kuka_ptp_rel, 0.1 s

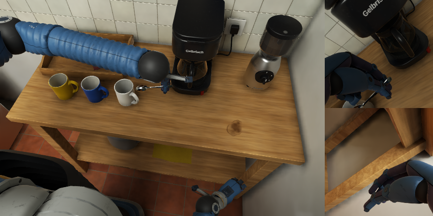R joints -35 12 22 111 -31 -36 54, 320 -635 615, 21 -37 -91, 70 -59 40, 15, tips 15 27 144, 23 56 142, 6 56 142, -11 57 138. L joints 78 -1 -90 102 43 -102 107, 540 -295 1001, -3 -5 -100, -99 -13 3, 0, tips 15 -36 143, 24 -45 143, 6 -45 142, -9 -35 57. Torso joints 474. Camera 29 -385 1667, 53 11 -84, 17 -99 -2

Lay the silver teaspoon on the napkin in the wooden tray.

R: PTP_REL {A1 -0.02, A2 0.05, A3 0.00, A4 0.05, A5 0.08, A6 -0.04, A7 -0.01}
R: GRIP(14.8)
L: PTP_REL {A1 0.45, A2 2.29, A3 0.33, A4 1.33, A5 0.37, A6 0.94, A7 -1.70}
